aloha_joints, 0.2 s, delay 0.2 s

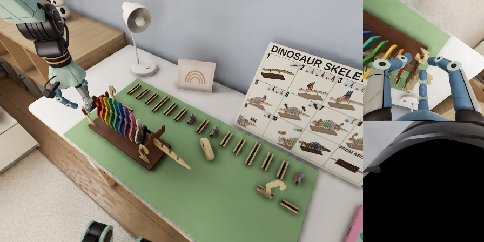R joints -23 25 106 -6 41 -44, 408 185 134, -4 -1 -100, 32 95 -2, 35, tips 0 -35 147, 17 9 146, -20 10 147. Torso joints 168. Base. Camera 69 -253 600, 60 18 -78, 29 -96 0
[-0.402, 0.437, 1.855, -0.105, 0.710, -0.762, 0.25, 0.000, -0.035, 0.147, 0.017, 0.009, 0.146, -0.020, 0.010, 0.147, 0.168, 0.000, 0.000, 0.000]

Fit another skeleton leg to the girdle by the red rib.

[-0.343, 0.478, 1.633, -0.080, 0.869, -0.860, 0.24, 0.000, -0.036, 0.147, 0.017, 0.009, 0.147, -0.017, 0.010, 0.147, 0.168, 0.000, 0.000, 0.000]
